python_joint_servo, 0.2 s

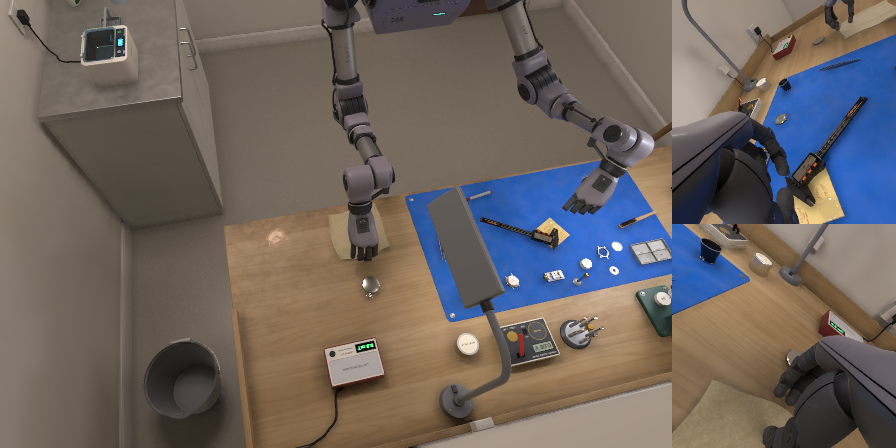R joints 17 -3 91 -4 -70 0, 575 -253 30, 0 -1 -100, 100 -1 0, 30, tips 15 24 124, 22 69 125, 5 69 125, -13 70 122, -33 71 109. L joints 38 20 75 49 -92 -53, 613 336 114, 1 -1 -100, -58 81 -2, 4, tips 15 -33 108, 22 -60 109, 5 -44 74, -11 -40 66, -27 -38 59. Torso joints 520. Base. Camera 1087 -490 1178, -46 13 -88, 23 97 2
right.servo_j([0.289, -0.054, 1.590, -0.064, -1.230, 0.005])
right.gripper.move(0.030)
right.move_thumb(0.015, 0.024, 0.124)
right.move_index(0.022, 0.069, 0.125)
right.move_middle(0.005, 0.069, 0.125)
right.move_ring(-0.013, 0.070, 0.122)
right.move_little(-0.033, 0.071, 0.109)
left.servo_j([0.658, 0.349, 1.304, 0.861, -1.601, -0.918])
left.gripper.move(0.004)
left.move_thumb(0.015, -0.033, 0.108)
left.move_index(0.022, -0.060, 0.109)
left.move_middle(0.005, -0.044, 0.074)
left.move_ring(-0.011, -0.040, 0.066)
left.move_little(-0.027, -0.038, 0.059)
torso.move(0.520)
base.move(0.000, 0.000, 0.000)

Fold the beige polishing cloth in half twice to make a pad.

right.servo_j([0.284, -0.053, 1.578, -0.063, -1.213, 0.005])
right.move_index(0.023, 0.069, 0.126)
left.move_middle(0.005, -0.043, 0.073)
left.move_little(-0.027, -0.038, 0.058)
